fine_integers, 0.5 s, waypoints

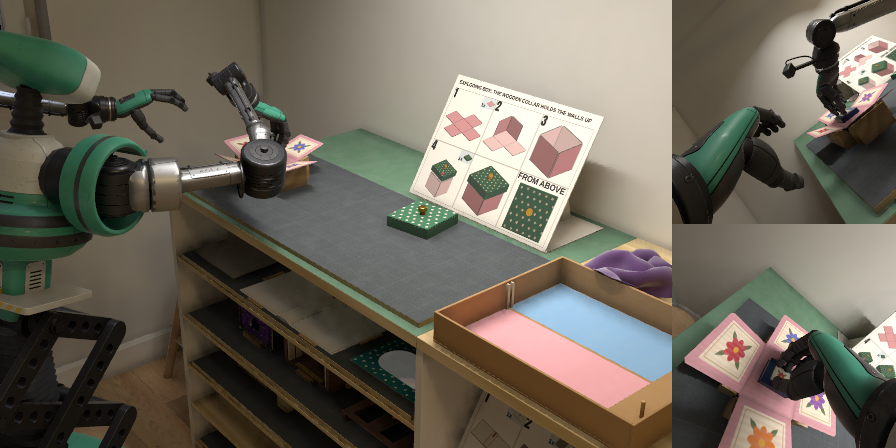R 633 -231 95, 1 1 -100, 91 -42 0, 14, tips 15 32 125, 21 61 126, 4 61 126, -13 62 122, -28 64 109. L 574 5 144, 53 -53 -67, -47 47 -75, 83, tips 15 2 124, 21 -96 125, 4 -95 125, -13 -96 122, -28 -97 106. Base. Camera -1193 -1348 872, 81 41 -42, 45 -89 -2
63346,-23116,9466,-26473,-16863,-137,1420,1528,3213,12461,2145,6129,12572,402,6138,12561,-1257,6212,12188,-2772,6385,10935,57381,474,14400,-10020,24143,-10794,8303,1490,249,12433,2089,-9558,12503,356,-9549,12503,-1260,-9594,12155,-2804,-9690,10619,0,0,0

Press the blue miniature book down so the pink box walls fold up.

63223,-23186,7065,-26468,-16873,-59,1406,1524,3287,12416,2047,6126,12572,399,6155,12568,-1260,6223,12192,-2767,6381,10937,57453,447,14360,-10022,24150,-10781,8342,1501,282,12426,2084,-9579,12499,361,-9571,12503,-1255,-9615,12153,-2809,-9698,10655,4,14,-3
